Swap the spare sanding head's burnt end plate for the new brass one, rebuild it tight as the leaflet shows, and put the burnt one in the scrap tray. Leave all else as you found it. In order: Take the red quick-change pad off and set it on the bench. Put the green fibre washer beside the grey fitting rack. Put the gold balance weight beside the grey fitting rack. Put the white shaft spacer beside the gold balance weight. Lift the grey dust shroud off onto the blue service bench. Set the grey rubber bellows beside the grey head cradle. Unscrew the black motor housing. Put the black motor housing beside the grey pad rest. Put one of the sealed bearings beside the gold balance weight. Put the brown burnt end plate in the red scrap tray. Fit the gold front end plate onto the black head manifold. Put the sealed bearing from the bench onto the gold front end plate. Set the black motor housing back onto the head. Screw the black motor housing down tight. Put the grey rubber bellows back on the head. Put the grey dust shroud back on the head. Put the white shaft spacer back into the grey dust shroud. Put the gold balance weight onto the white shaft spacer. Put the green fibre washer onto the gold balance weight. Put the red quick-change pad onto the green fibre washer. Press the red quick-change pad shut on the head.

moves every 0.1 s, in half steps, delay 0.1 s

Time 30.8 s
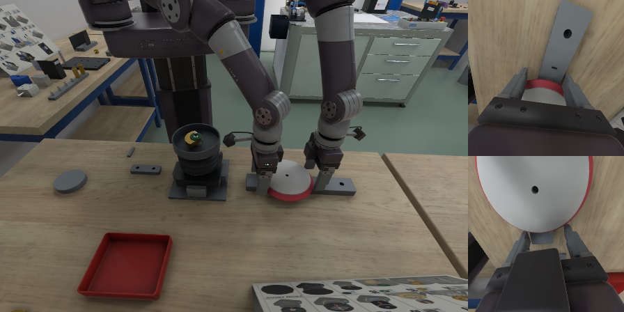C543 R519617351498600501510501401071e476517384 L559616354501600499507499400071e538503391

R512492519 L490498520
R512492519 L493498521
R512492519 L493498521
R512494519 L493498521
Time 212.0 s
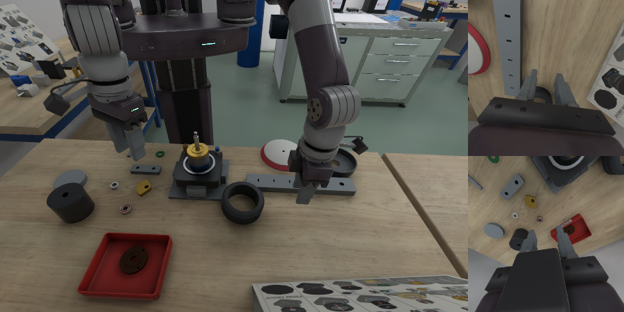C543 R442580337497600494587500450042e429469382 L541603329500600500494500400036e524505384

R467576480506500498500
R480588490
R488590497
R490588500
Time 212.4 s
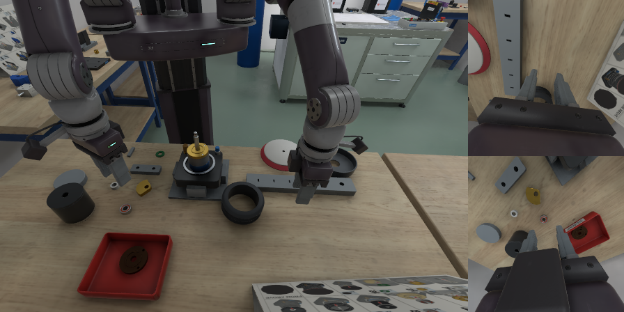C543 R435593332500600501586500450042e425481372 L541602329500600500494500400036e524505384

R489582499
R489574496497498500503
R491558495
R493540498498500501496
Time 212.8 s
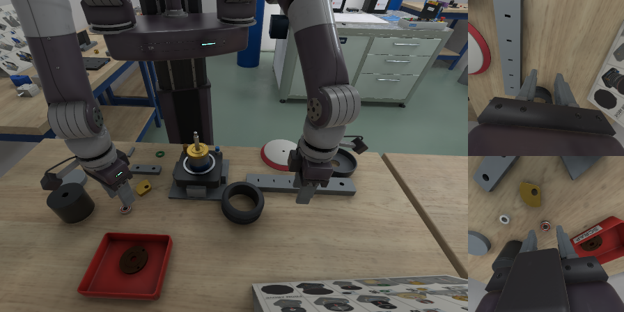C543 R432613331500600501586500450044e425496366 L541602329500600500494500400036e524505384

R497520500
hold
hold
hold
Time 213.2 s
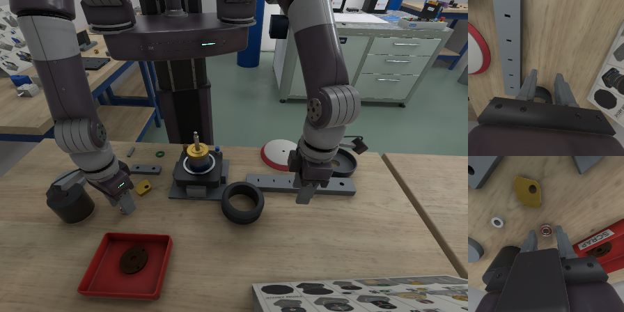C543 R431619330500600501586500450040e424501364 L541602329500600500494500400036e524505384

hold
hold
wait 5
R500506503499500498496
R498512501
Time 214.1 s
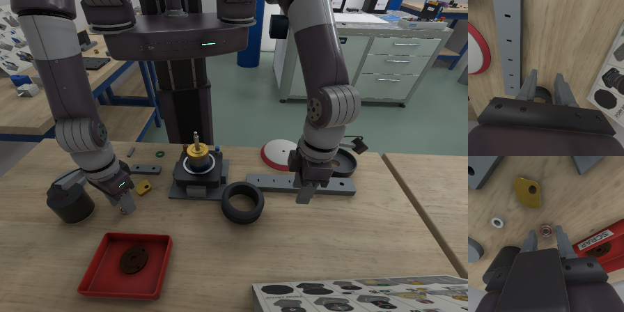C543 R431619330500600500586500450040e424501364 L541602329500600500494500400036e524505384

R500516500
R502514499
R500510503
hold
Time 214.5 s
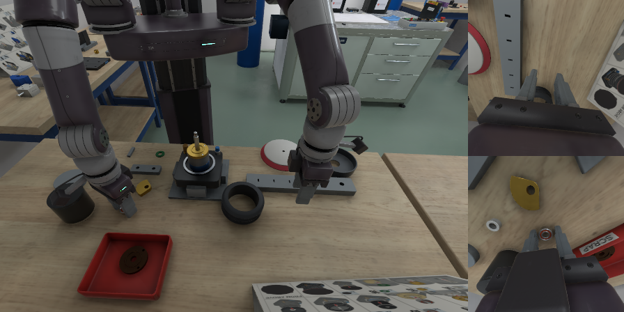C543 R431622330500600500586500450036e424504364 L541602329500600500494500400036e524505384

R500498503
hold
hold
R500498503498500501464
hold
